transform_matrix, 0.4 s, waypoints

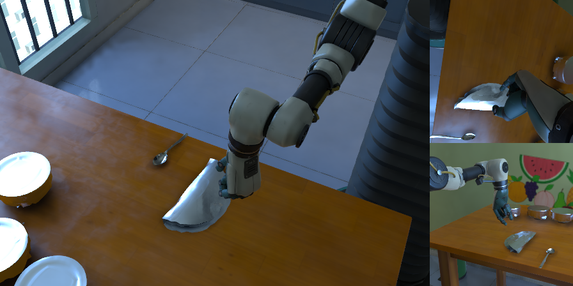R 461 -384 92, -19 -62 -76, 40 66 -64, 25, tips 15 19 124, 15 74 125, 7 44 74, -10 41 66, -22 39 60. Camera 1053 -134 858, -63 -30 -71, -44 90 2
matrix: -0.897 0.400 -0.187 0.461 0.423 0.658 -0.623 -0.384 -0.127 -0.638 -0.759 0.092; gripper: 0.025; thumb: 0.015 0.019 0.124; index: 0.015 0.074 0.125; middle: 0.007 0.044 0.074; ring: -0.010 0.041 0.066; little: -0.022 0.039 0.060

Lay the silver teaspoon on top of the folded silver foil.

matrix: -0.886 0.420 -0.197 0.461 0.451 0.682 -0.576 -0.384 -0.108 -0.599 -0.794 0.097; ring: -0.010 0.041 0.065
